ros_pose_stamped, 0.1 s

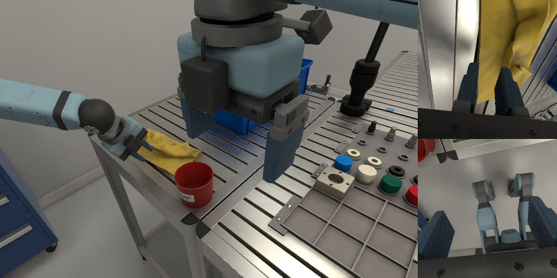R 507 61 306, 0 0 -100, 0 -100 0, 94. L 570 444 49, 48 4 -88, 88 2 48, 24. Camera 351 -69 456, 55 59 -59, 70 -71 -6
right_pose: {position: {x: 0.5075, y: 0.0606, z: 0.3058}, orientation: {x: -1.000, y: 0.001, z: -0.001, w: 0.000}}
right_gripper: {position: 0.0940}
left_pose: {position: {x: 0.5699, y: 0.4442, z: 0.0493}, orientation: {x: 0.676, y: 0.695, z: 0.187, w: 0.161}}
left_gripper: {position: 0.0239}

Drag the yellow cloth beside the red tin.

right_pose: {position: {x: 0.5078, y: 0.0606, z: 0.3057}, orientation: {x: -1.000, y: 0.001, z: 0.000, w: 0.000}}
left_pose: {position: {x: 0.5747, y: 0.4322, z: 0.0704}, orientation: {x: 0.792, y: 0.589, z: 0.116, w: 0.109}}
